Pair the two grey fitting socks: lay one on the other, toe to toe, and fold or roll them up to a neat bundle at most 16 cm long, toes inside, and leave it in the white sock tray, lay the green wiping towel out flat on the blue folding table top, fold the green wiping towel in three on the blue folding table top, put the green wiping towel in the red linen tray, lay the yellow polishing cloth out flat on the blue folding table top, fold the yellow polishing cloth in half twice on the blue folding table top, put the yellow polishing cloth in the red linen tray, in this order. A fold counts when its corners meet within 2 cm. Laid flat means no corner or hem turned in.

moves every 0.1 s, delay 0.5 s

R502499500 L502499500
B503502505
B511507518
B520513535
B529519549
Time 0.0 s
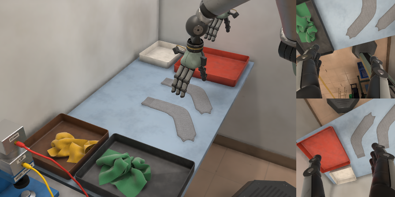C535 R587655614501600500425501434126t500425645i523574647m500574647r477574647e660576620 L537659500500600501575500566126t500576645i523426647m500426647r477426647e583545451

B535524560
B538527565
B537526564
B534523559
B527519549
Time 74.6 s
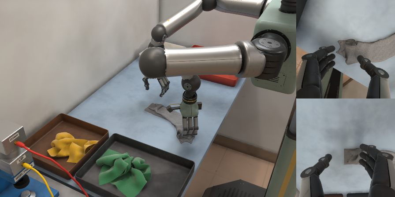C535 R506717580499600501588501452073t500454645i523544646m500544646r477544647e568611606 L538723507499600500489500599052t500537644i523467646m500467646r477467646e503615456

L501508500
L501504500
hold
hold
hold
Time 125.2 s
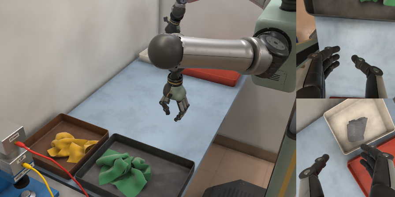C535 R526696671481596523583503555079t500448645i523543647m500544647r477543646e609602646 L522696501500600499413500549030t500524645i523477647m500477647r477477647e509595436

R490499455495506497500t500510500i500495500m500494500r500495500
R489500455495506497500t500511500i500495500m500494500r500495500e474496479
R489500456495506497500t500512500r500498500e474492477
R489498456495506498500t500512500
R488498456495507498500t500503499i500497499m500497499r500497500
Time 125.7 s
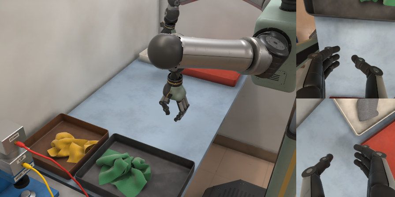C535 R520695646489598516590503544050t500460645i523526647m500527647r477526647e598602640 L522696501500600499413500549030t500524645i523477647m500477647r477477647e509595436

R488499456495506498500t500502500i500499500m500499500r500499500e475498474
R487498457495506498500t500503500i500501500
R487498458496506498500t500503499i500499500m500499500
R490499466496505498500t500507498i500498499m500497499r500498499
R492499477497503499500t500503500i500501500m500501500r500501500
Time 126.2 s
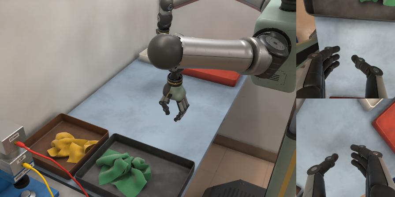C535 R513695622495600507595502532030t500474645i523521647m500521647r477521646e586601630 L522696501500600499413500549030t500524645i523477647m500477647r477477647e509595436

R497500489i500501500m500501500
hold
hold
R502499500500500500500
hold
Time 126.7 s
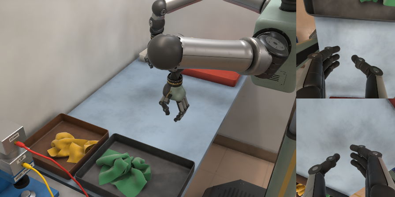C535 R506695602499600501597501523024t500478644i523519646m500519646r477519646e576601618 L522697500500600499413500549030t500524645i523477647m500477647r477477647e509595436

R501499500 B501502506
B502507517
B504512530
B505517541
B507521551
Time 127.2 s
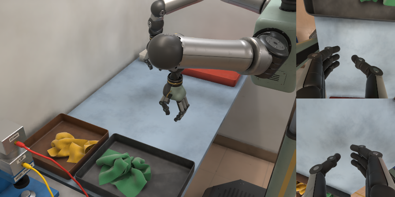C535 R506695601499600500597501523025t500478645i523521646m500521646r477521646e575601618 L522696500500600499413500549030t500524645i523477647m500477647r477477647e509595436

B507524560
B508526567
B508529572
B509531576
B509531578
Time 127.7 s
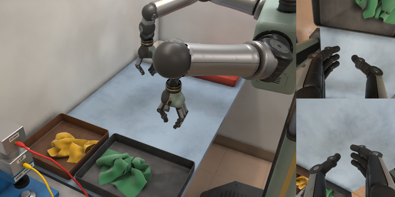C535 R490695580499600500594501535025t500478645i523521646m500521646r477521646e557601604 L519696482500600499407500538030t500524645i523477647m500477647r477477647e514595416

B508530575
B508529572
B508528569
B507525563
B506521554
